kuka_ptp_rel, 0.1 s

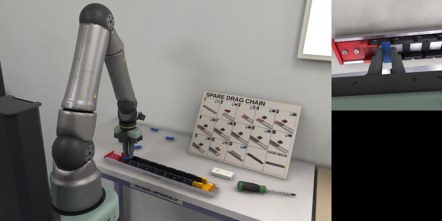R joints -9 18 0 136 -1 25 12, 379 56 46, 0 0 -100, -2 -100 0, 15. Torso joints 531. Base. Camera -469 -567 603, 83 45 -32, 48 -88 2

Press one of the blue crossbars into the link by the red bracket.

PTP_REL {A1 0.27, A2 0.50, A3 0.01, A4 -0.02, A5 0.01, A6 -0.45, A7 -0.27}
GRIP(0.0)
